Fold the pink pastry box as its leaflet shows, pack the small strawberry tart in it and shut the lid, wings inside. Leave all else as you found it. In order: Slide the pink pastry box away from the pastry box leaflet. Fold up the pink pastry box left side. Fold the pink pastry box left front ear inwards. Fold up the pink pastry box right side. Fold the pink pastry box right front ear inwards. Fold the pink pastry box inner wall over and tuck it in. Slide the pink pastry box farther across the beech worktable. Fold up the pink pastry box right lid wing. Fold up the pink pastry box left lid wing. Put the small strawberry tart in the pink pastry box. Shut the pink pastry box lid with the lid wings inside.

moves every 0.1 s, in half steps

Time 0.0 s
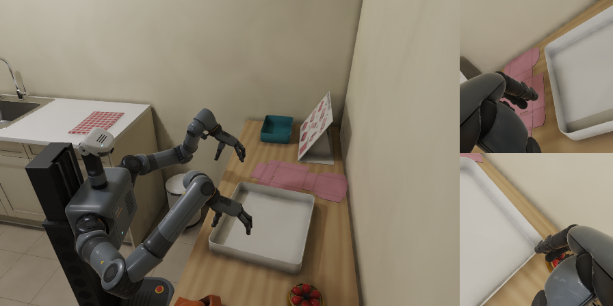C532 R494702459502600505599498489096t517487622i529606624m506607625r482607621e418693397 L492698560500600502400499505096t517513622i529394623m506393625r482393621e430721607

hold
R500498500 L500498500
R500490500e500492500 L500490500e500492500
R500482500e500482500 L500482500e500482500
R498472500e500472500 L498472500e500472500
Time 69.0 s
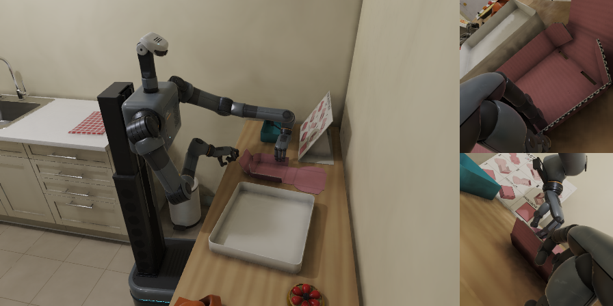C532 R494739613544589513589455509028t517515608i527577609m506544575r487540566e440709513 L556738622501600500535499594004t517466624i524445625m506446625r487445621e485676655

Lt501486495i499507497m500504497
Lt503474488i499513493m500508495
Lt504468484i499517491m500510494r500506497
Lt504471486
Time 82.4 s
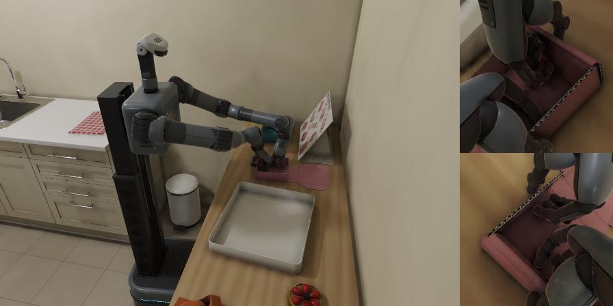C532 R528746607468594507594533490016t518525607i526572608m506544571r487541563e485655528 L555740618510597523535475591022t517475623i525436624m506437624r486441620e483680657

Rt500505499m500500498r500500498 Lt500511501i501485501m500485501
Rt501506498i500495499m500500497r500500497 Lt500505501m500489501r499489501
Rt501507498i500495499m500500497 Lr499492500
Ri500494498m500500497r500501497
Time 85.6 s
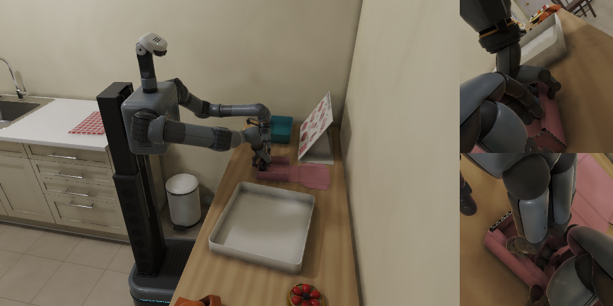C532 R528746607468594507594533489004t518533607i525560607m506547566r486543556e485655528 L533731626501597478502522597042t517483624i526424624m506424625r485424621e454691679

hold
Rt502520489i499488493m500499499 L500526500
Rt501515493i499491495
Rt500504498i500497499m500499500 L500528500
Rt500499500i500501500m500499500 L500530500i500501501
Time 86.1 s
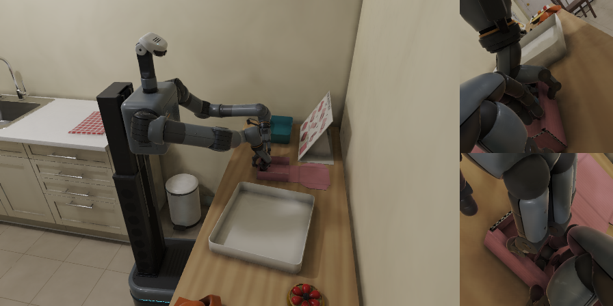C532 R528746607468594507594533489005t517533607i525560608m506548566r486543556e485655528 L533732626501597477502523597042t517483624i526424624m506424625r485424621e454691679

Rt500499500 L500532500
Rt500498500i500502500m500499500 L500534500
Rt500498500i500503500
Rt500493500i501507500m500499501r500499502 Li500501502
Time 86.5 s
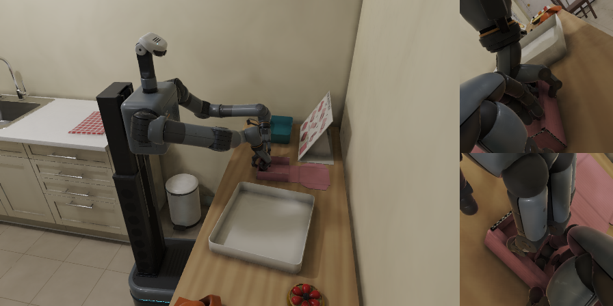C532 R528746607468594507594533490008t517531607i525562608m506548566r486543556e485656528 L533732626501597477502523597042t517483624i526423624m506424625r485424621e454691679

Rt500488501i501512501m500497505r500498506
Rt500487501i501512501r500497507
Rm500496508r500498506 Li500502501
Ri500504500m500497507r500500504
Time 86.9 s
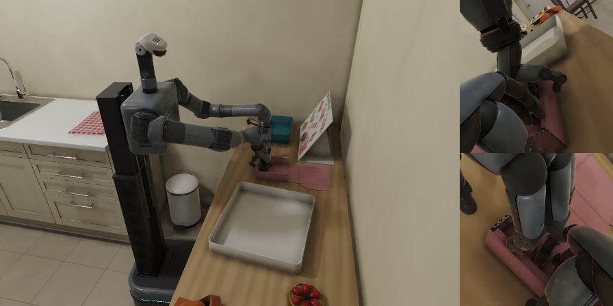C532 R528746607468594507594533490027t517517608i527576609m506544573r487540564e485655528 L533732626501597476502524597042t517483624i526423625m506424625r485424621e455691679

Rm500498507r500500503 Li500503500
hold
Rm500499503 L500528498508498499500
L500504500e496492509
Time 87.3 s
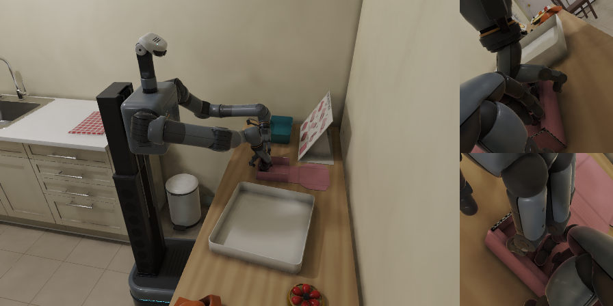C532 R528746607468594507594533490028t517516608i527577609m506543578r487540566e485655528 L533732626501597477502523597042t517483624i526424625m506424625r485424621e454691679

L506478501508494499500
Rm500499501 L520454502508480499500i500503500
Rm500500498 L528442503508468501500i500500499
Rm500501496 L532450504508460501500i500498500
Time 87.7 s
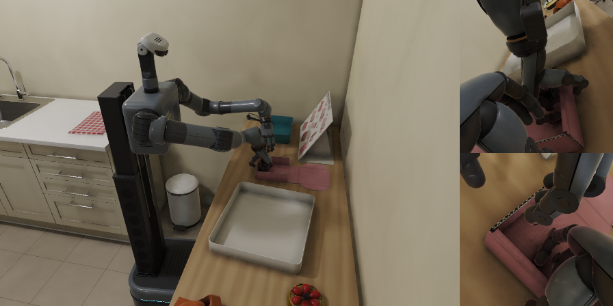C532 R528746607467594507594533490027t517516608i527577609m506543578r487540566e485655528 L538722626503598482485518597041t517483624i526426625m506424625r485424621e454689681

L534462504506456499500i500498500
L533472506506460499500
L531476506504466501500
L526480505504472501500
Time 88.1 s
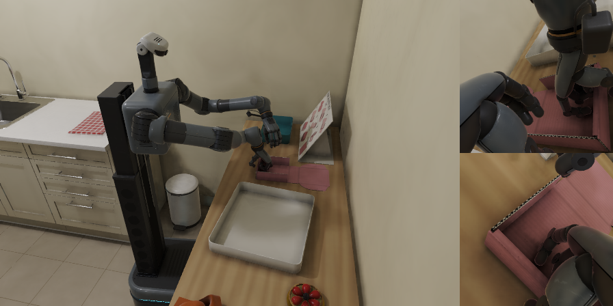C532 R529746607467594507594533490028t517516608i527577609m506544575r487540566e485655528 L545716627507599488458514590042t517483624i526425625m506424625r485424621e453687683

L518484503502478500500
L508492501
hold
hold
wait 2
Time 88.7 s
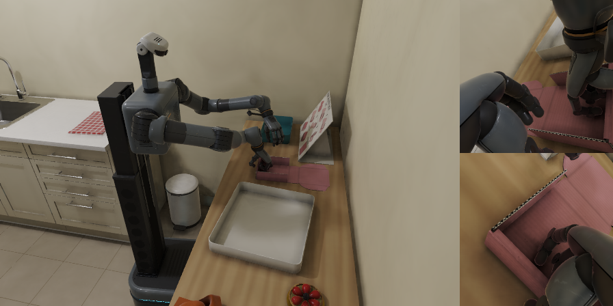C532 R528746607468594507594533490028t517516608i527577609m506544575r487540566e485655528 L547715627508599489452513587042t517483624i526425625m506424625r485424621e454687683

Lt500501500i500498500m500501499
Lt500508501i501490501m500512493r501506498
Lt500519501i502480501m500525478r502523486
Lt500525499i502476499m500529460r502532466
Lt500521497i502482498m500518464r501527454
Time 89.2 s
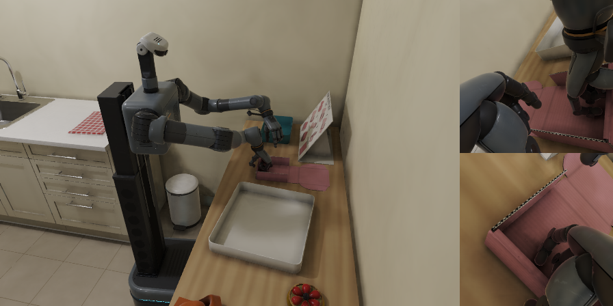C532 R528746607468594507594533490028t517516608i527577609m506544575r487540566e485655528 L547715627508599489452514587057t517501625i528404626m506450600r487449604e454687683

Lt500512497i501490498m500506476r500512463
hold
Lm500500495r500499493
hold
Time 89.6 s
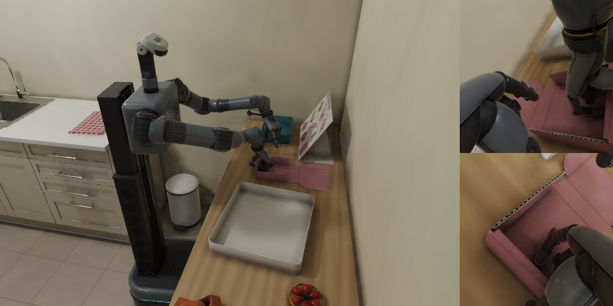C532 R528746607468594507594533490028t517516608i527577609m506544575r487540566e485655528 L547715627508599489452514587070t517512622i529395624m506456576r487460568e454687683

R500498500499502492500
R498496500497504481500
R494494499498504475500
R494492499499504473500
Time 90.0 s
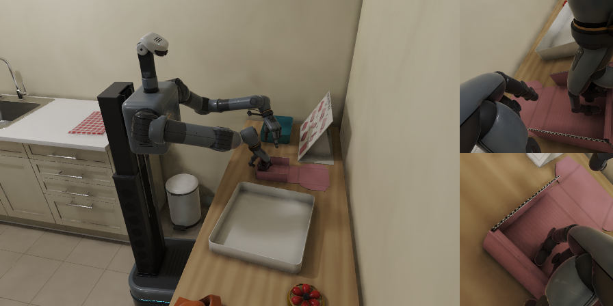C532 R529746607479597506597522487028t517516608i527577609m506544575r487540566e486655527 L547715627507599489452514587071t517513622i529395624m506456575r487459567e454687683

R496492497499504473500
R496492499499506473500
R496494501498504479500e501496504
R498498502e501494506
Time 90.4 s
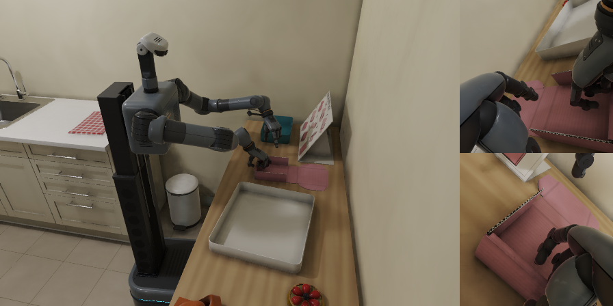C532 R529744607497600505599504484028t517516608i527577609m506544575r487540566e486654526 L547715627507599489452513587071t517513622i529395624m506456575r487459567e454687683

hold
hold
hold
hold
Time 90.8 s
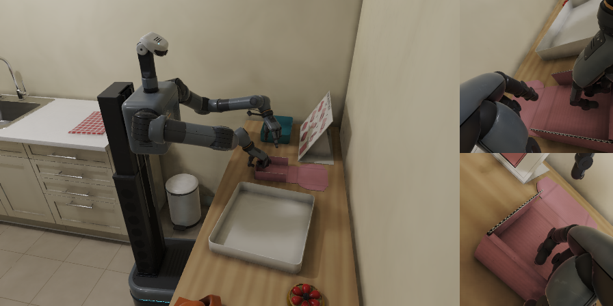C532 R529744607498600505599503484028t517516608i527577609m506544575r487540566e486654526 L547715627508599489452513587071t517513622i529395624m506456575r487459567e454687683

hold
R498498498
hold
hold
Rt500501500 L500500498
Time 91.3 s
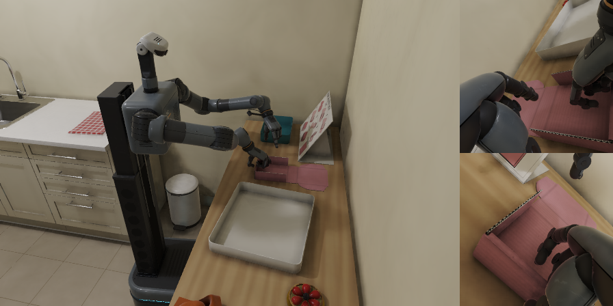C532 R529744606498600505599503484028t517516608i527577609m506544575r487540566e486653526 L547715627508599489452513587071t517513622i529395624m506456575r487459567e454687683

Rt500505500i500495500 L499500494502498500500
L496502487
Rt500504500i500495500 L495502483502498500500
R498500500t500503500i500495500 L495502481502498500500
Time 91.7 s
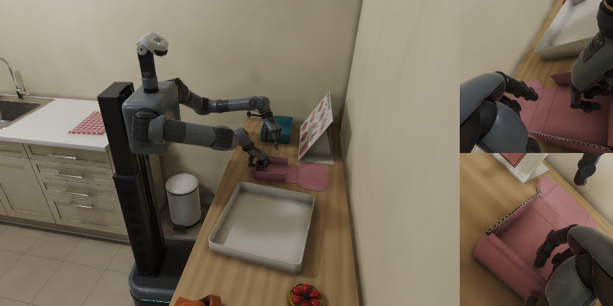C532 R529744606498600505599503484020t517521608i526571609m506544575r487540566e486653526 L546715624507599490451512586071t517513622i529395624m506456575r487459567e454687683

Ri500495500 L496500479502496500500
Rt500502500i500495500 L494500479
Rt500502500i500495500 L494502479502498502500
R498500500t500503500i500495500 L496502477502498502500
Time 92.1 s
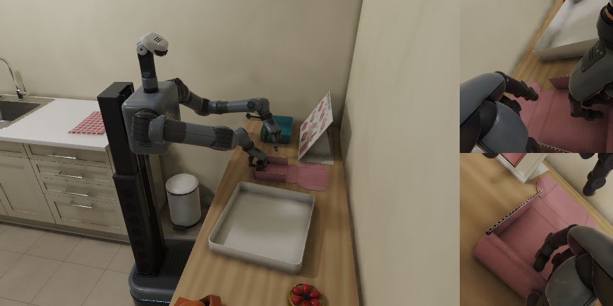C532 R529744607498600505599503484014t518524608i526565609m506544575r487540566e486653526 L545716620506599492449510585071t517513622i529395624m506456575r487459567e454688682

R491500496t500503500i500495500 L496500477502498500500
R479500492t500504499i500495500 L496500479502496500500
R465500490500498500500t500504499i500495500 L494500479502496500500
R456500486500496500500t499500500i500495500 L493500480502498500500
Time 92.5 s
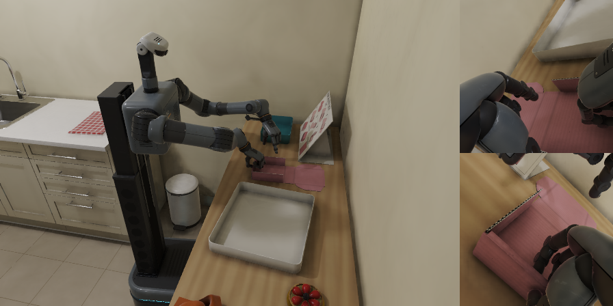C532 R523744605498600505599503485007t518528608i525558609m506544575r487540566e486653524 L544716615506600493447509584071t517513622i529395624m506456575r487459567e455689680

R450500483500496500500t500498500i500495500 L495500483502498500500
R444500482500496500500t500498500i500495500e500492478 L497500483502498500500
R442500483500496500500i500495500e502492480 L497502483
R444498486500496500500t500501500i500500499e499496482 L497502485502498500500
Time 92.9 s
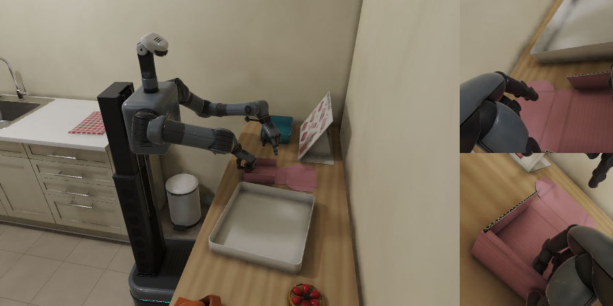C532 R511744601498600505599503488006t517526608i524552609m506544575r487540566e486652518 L543716611506600495446508584071t517513622i529395624m506456575r487459567e456690679

R448500486t501507498i500496497m500500498r500500499e499500486 L496502487
R455500488500498500500t501515495i499490493m500500497r500500497 L496500487
R463502489t502520491i499484489m500500497 L494504487500498502500
R473502491500498502500m500500497r500500497 L498500489
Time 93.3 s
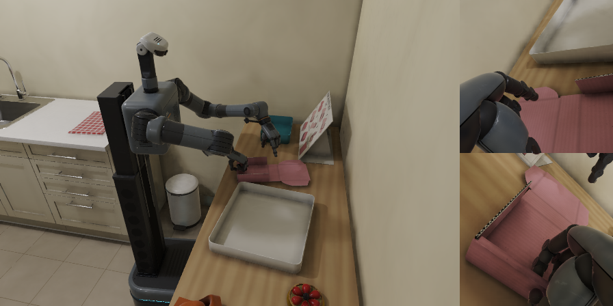C532 R502744599498600506599502490002t517529608i524551608m506545573r487540564e485652515 L542716609505600495444507583071t517513622i529395624m506456575r487459567e456690678

R487502494t504521490i499483488m500500497r500500497 L499500494502500500500
Rr500500497
R498502500498498500500m500500497r500500497
Rm500500497r500500497
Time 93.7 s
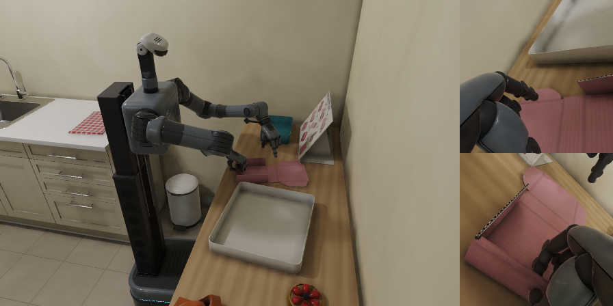C532 R501744598498600505599502490002t517530608i524551608m506546570r487540560e485652515 L542717608505600496445506583071t517513622i529395624m506456575r487459567e457690678

hold
Rm500500497r500501498
R500504500500502502500
R500504498500506502500t504520489m500500497r500501499
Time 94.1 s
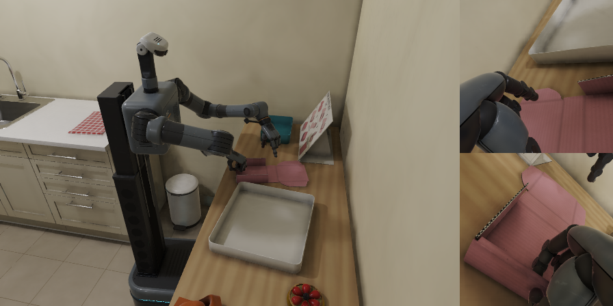C532 R501744598498600505599503488002t517530608i524551608m506546567r487541558e485652515 L542716608505600496445506583071t517513622i529395624m506456575r487459567e457690678

R502504498500510500500
R502502498500510500500m500499498r500501499
R505502497500510502500
R505502497500510502500
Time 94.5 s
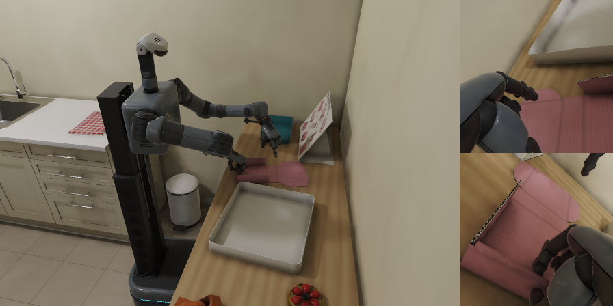C532 R502744598498600505598503480001t516531607i524551608m506545565r487542557e485654515 L542716608505600496445506583071t517513622i529395624m506456575r487459567e457690678

R504502499500508500500
Rm500500499r500501500
hold
hold
L498508510491492492500t500497501i499508501
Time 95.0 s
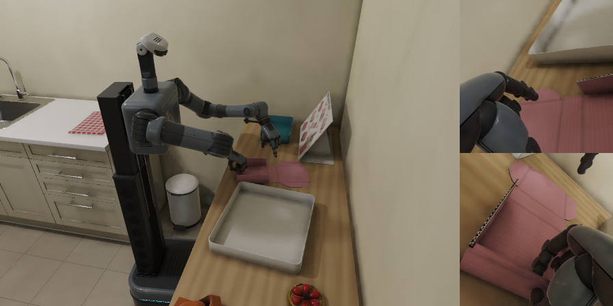C532 R502744598499600505597502478001t516531607i524551608m506545564r486543556e485655516 L542716608505600496445506583071t517513622i529395624m506456575r487459567e457690678

L494516519482484485500t500491502i498514502
R500502500 L491524527477480482500t500489501i499515498
L490528531474478477500t500489500i499512493
R500502500500500502500 L492540531474478477500t500490496i499511487
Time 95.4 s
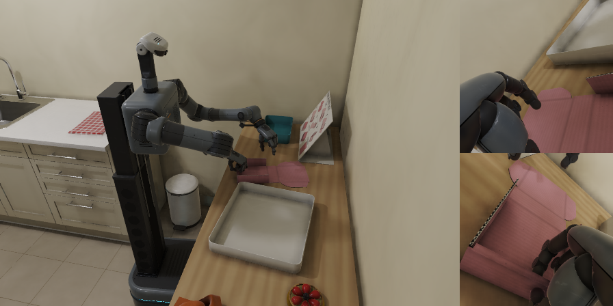C532 R503744598499600505597502478001t516531607i524551608m506545564r486543557e485655516 L541721613520596482436527572050t517501624i527413622m506456575r487459567e441697679

L493552529476478477500t500489490i499510487
L494564519482484485500t500487485i500504493
L496568509492490490500t500491491i500499500
L500562502497496495500t500495501i499506497m500500499r500500499
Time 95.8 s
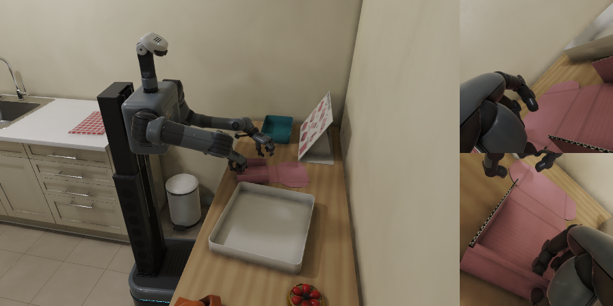C532 R503744598499600505597502478001t516531607i524551608m506545564r486543557e485655516 L540733617534590473432543560031t517486610i527421611m506456575r487459567e428702676

L501550496t500502500i500502498m500500501r500501500
Rt506519490i499482486 L499528482t500499499i500502500m500500499
L500512467t501490494i500506498m500500497r500500498
L504502464500508500500t500499496i500499499m500500501r500499500
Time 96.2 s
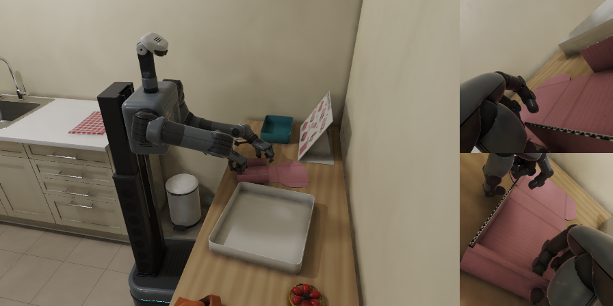C532 R503744598499600505597502478001t516531607i524551608m506545564r486543557e485655516 L540740613534590473432544559025t517483610i526426609m506456574r487460566e428704673

L508502467500514500500i500497500m500500501r500500501
L509500471500518500500m500500502
L507500473500518500500
L505500483
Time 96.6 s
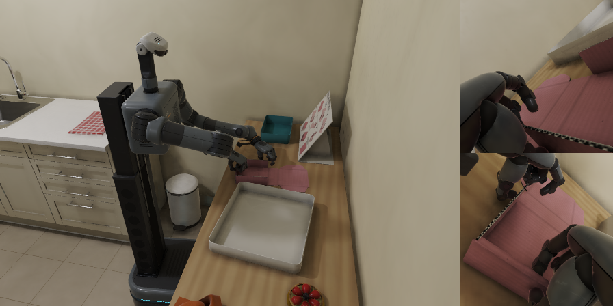C532 R503744597499600505597502477002t517531608i524551609m506545564r486543557e485655516 L542740607531590469440544567028t516485608i527423609m506456575r487460567e435701675

L501502492500504502500t501500500m500500501
hold
L498502498500500500500
hold
Lt502499500
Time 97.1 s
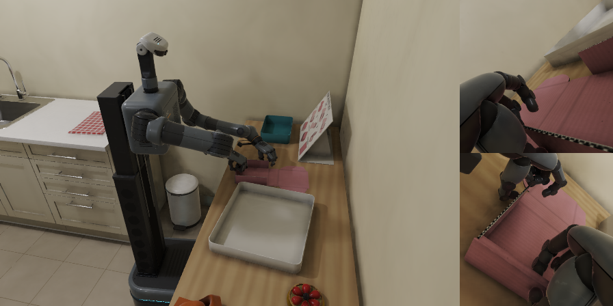C532 R503744597499600505597502477002t517530608i524551609m506545564r486543557e485655516 L542740607530590468441544568028t516485608i527423609m506456575r487460567e437701675

Rt504515493i499486489 L498496500t502502502i500497502
Rt501505498i499495497 L501472508t502510511i500492510
Rt500499500i500501500 L503444515t502513513i500493510
Rt500498500 L515430509504500503500t501509509
